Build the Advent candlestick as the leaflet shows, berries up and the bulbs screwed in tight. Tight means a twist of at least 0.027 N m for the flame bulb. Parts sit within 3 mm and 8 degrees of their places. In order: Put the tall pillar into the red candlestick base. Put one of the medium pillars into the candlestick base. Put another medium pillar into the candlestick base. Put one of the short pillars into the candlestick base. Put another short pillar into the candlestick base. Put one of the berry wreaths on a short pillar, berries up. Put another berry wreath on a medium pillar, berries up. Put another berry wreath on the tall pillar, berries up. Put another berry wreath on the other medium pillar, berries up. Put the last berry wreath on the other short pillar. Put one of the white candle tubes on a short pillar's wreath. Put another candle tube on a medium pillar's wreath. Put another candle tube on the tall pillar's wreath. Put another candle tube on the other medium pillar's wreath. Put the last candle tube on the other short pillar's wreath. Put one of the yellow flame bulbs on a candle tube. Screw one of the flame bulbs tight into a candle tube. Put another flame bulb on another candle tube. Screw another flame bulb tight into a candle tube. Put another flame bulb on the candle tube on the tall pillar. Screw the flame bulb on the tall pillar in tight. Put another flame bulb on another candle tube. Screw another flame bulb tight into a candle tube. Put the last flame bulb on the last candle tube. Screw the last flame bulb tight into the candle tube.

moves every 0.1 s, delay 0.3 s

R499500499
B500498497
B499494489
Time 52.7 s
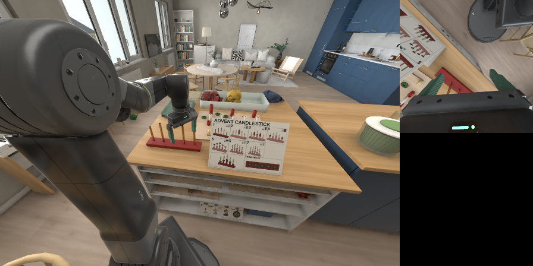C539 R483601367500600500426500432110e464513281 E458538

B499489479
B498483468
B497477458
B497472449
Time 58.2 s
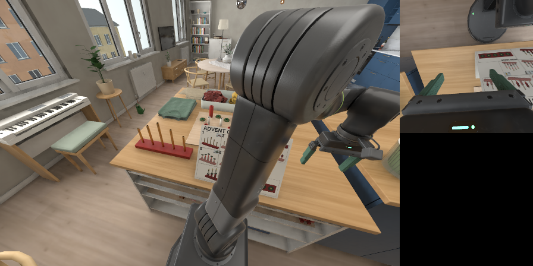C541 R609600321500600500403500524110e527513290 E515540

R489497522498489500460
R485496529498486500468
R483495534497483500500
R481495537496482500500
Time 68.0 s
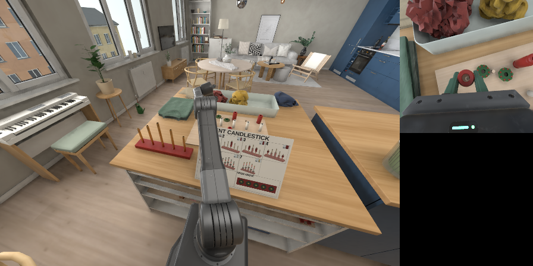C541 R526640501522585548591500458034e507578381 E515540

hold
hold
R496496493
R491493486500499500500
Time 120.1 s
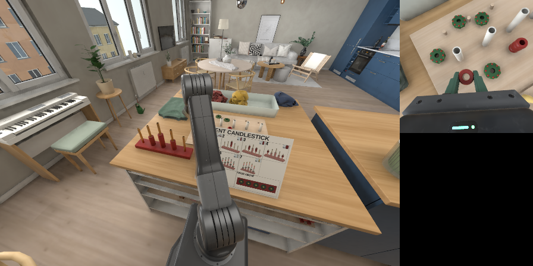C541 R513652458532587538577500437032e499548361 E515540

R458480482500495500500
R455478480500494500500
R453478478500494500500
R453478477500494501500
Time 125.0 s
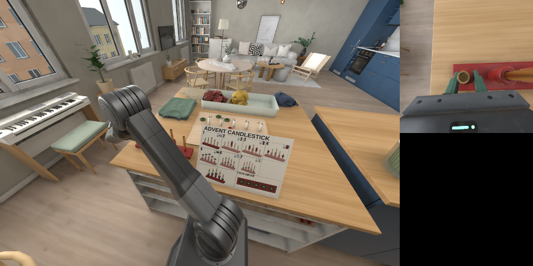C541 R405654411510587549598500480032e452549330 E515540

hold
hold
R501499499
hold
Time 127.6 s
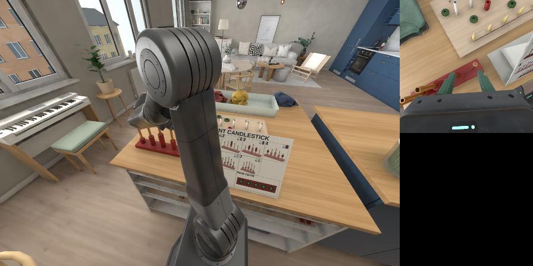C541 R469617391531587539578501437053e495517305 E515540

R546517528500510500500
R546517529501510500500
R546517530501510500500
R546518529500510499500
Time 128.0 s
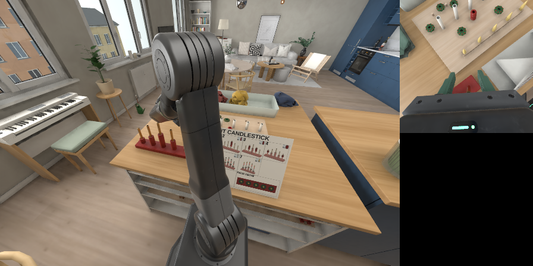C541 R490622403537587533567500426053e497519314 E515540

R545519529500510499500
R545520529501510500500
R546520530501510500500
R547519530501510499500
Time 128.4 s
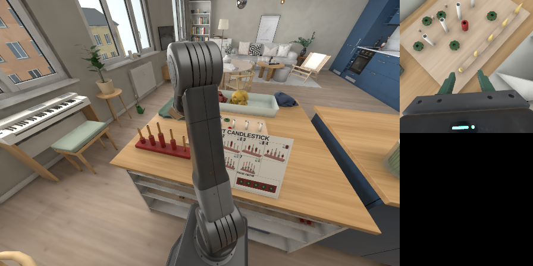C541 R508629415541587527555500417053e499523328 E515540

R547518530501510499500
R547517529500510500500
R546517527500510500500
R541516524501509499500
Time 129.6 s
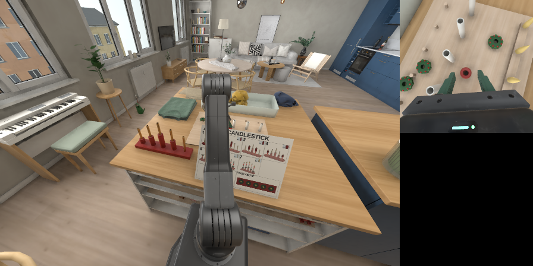C541 R556650446549587510521500402053e515549364 E515540

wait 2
R502506499
R502514499
R502522500
R501526500
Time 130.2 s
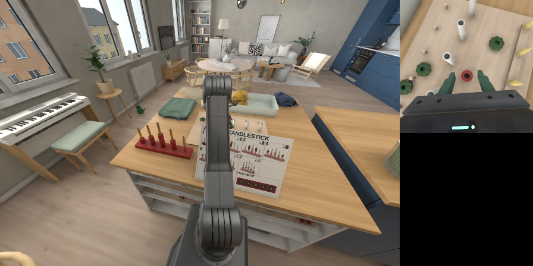C541 R557650447549587510520500402053e516550365 E515540

R501522499
R501514498
R500505499
R500501499
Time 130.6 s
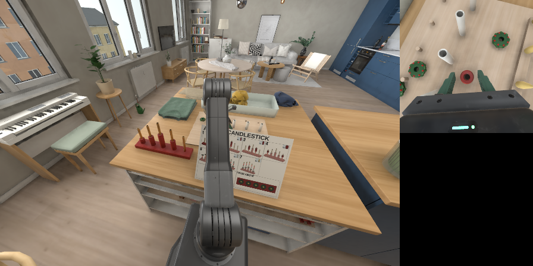C541 R558660447549587510520500402053e517556369 E515540

hold
R500499499500500500473
hold
R501500498
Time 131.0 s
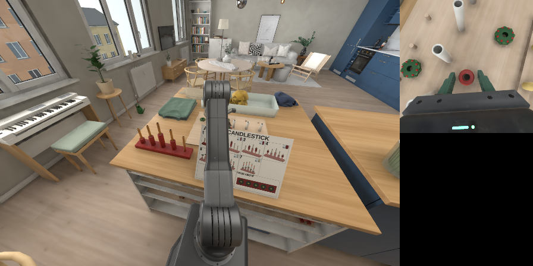C541 R558663447549587510520500402053e517556370 E515540

hold
R501499499
hold
hold
hold
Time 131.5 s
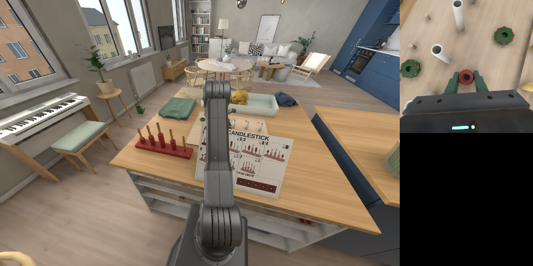C541 R558663447549587510520500402034e517556370 E515540

R500495499
R500491499
R500483498
R500478498
R500479499
R500486499
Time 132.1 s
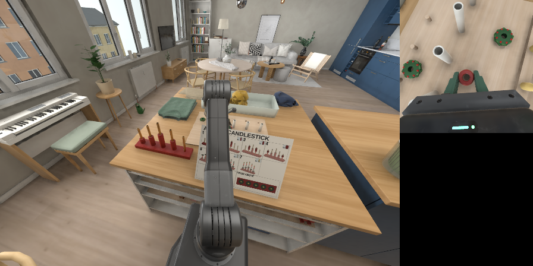C541 R558661447549587510520500402034e517556369 E515540

R500493499
hold
hold
R495497498500499500500
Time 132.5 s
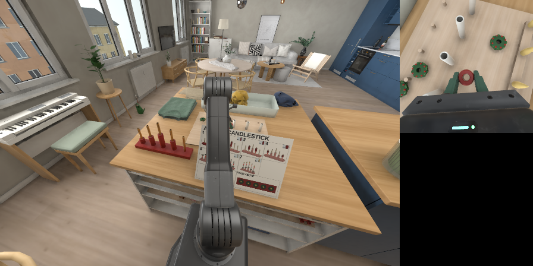C541 R558653447549587510520500402034e517552366 E515540

R489494496501497500500
R479490493501495500500
R470488490500492500500
R460485487500489500500
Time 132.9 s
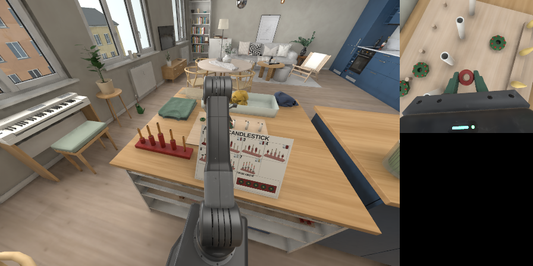C541 R557653447549587510521500402034e516551365 E515540

R454483485500488500500
R451481483500487500500
R449481482500486500500
R449481480499486501500
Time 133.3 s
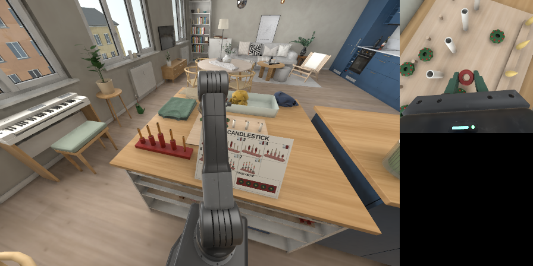C541 R545648443547587516532500405034e511544359 E515540

R451481478499486501500
R454481475500486501500
R456481471500486500500
R460481466500487500500
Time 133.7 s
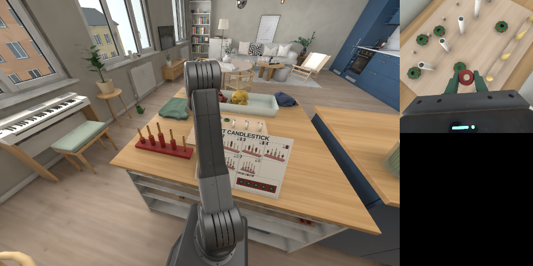C541 R523640435543586526551500414034e502535347 E515540

R463481463500487501500
R464481461500486501500
R465481460499486500500
R467482461499487500500
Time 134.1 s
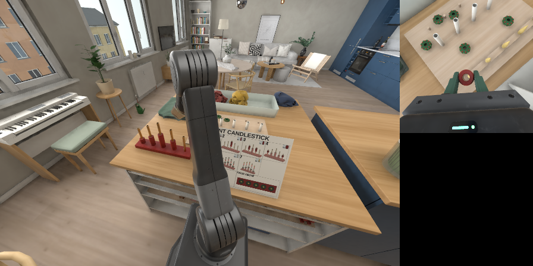C541 R504632423537586534567500426034e497526332 E515540

R470485464500488500500
R474489467500489501500
R479494470499491501500
R485501478499493500500
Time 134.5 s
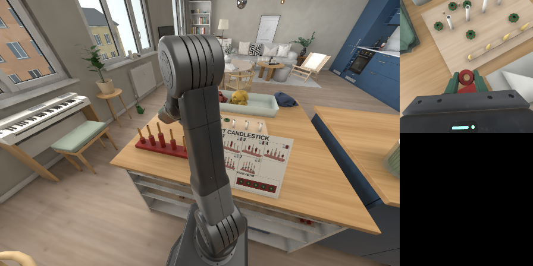C541 R489624407529586541581500441034e498519315 E515540

R490507486500496500500
R495510494500498501500
R499509498
R501506500
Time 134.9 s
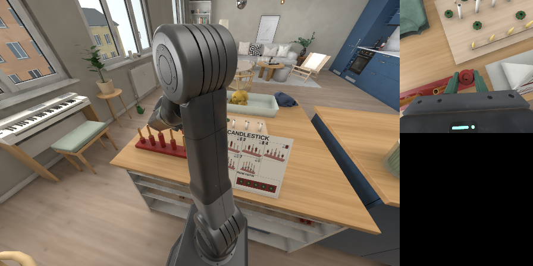C541 R480622394524587544588500453034e500516305 E515540

hold
hold
hold
hold
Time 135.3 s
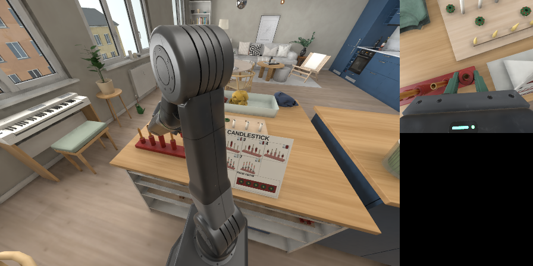C541 R478625393522587545589501455034e499516305 E515540

hold
R501499500
hold
R502500500
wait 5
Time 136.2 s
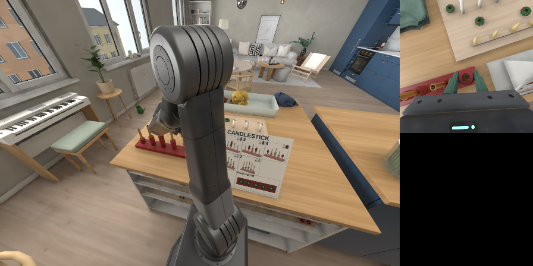C541 R479626393522587545589501455034e499516306 E515540

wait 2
R500500500
R499501500
R499501500
R500501500
R501504500
R501506500
R500504500
hold
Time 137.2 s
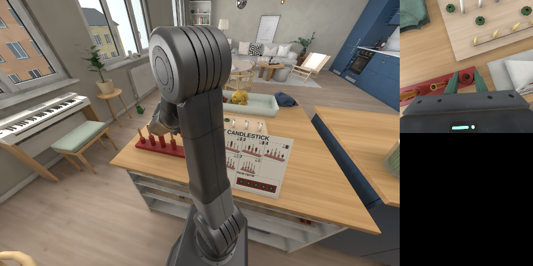C541 R478626393522587545589501455034e498516306 E515540

hold
R500506499
R500513499
R500522499
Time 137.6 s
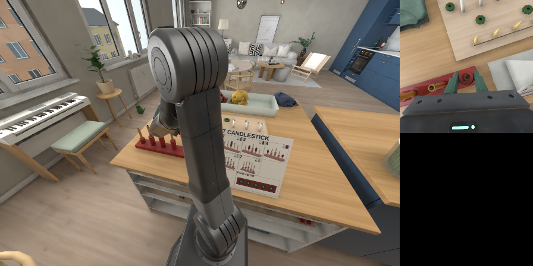C541 R478628393522587545589500455034e497517307 E515540

R499530499
R500537499
R500540499
R501538500
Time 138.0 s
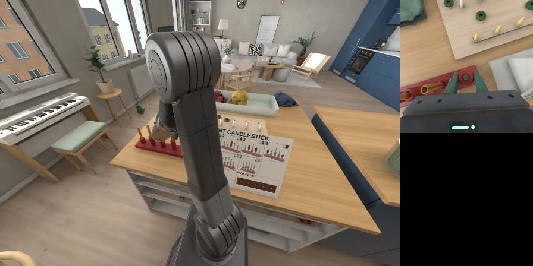C541 R478635393522587545589500455034e495518311 E515540

R501533500500499500490
R502524500
R501515499500500500519
R501506499
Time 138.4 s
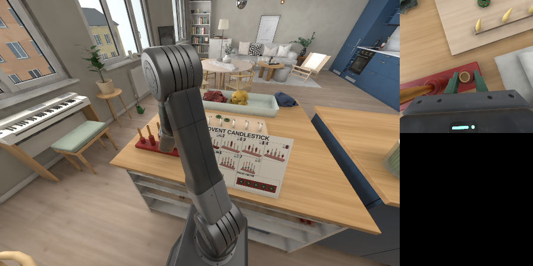C541 R478653393522587545589500455034e486525325 E515540

R501502499
hold
hold
R501499500
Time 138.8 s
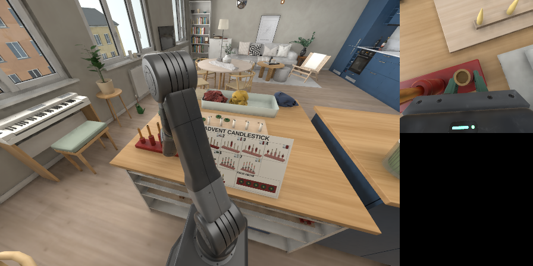C541 R478657393523587545589500455039e485527328 E515540

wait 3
R501492499500500500511
R501483499
R500470499
R499459501
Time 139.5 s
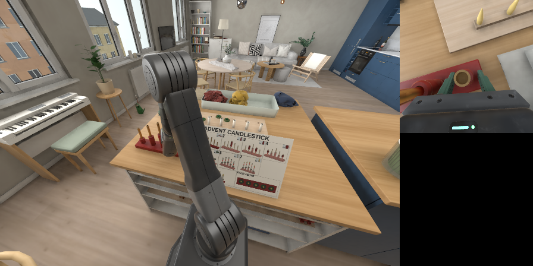C541 R478657393522587544589500455053e485528328 E515540

R503452507
R510453516500501500500
R517467529499502501500
R522484540498502501500
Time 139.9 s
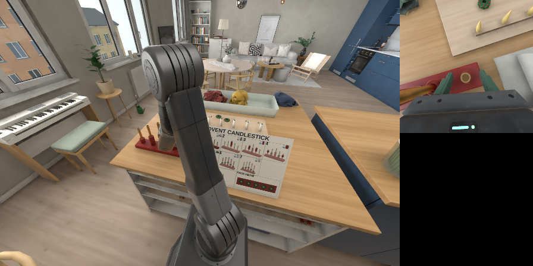C541 R478643394522587545589500455064e492520316 E515540

R527498546498502500500
R531505545498502500500
R537508540499502501500
R542509536499502501500
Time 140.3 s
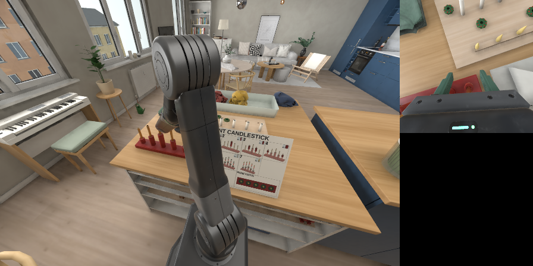C541 R484632405522588543588501453064e496520317 E515540

R548510529499503501500
R552511522499503501500
R555510513499502501500
R557510507498502501500
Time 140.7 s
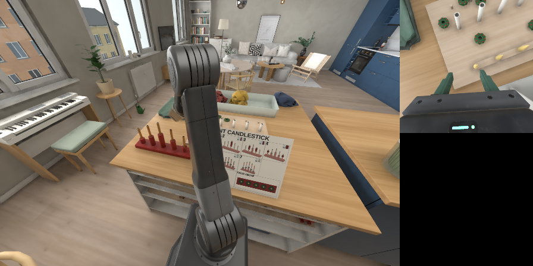C541 R498635423522589539587500451064e499525330 E515540

R557509501498502501500
R555510496499502501500
R554510494499502500500
R554510494499502500500
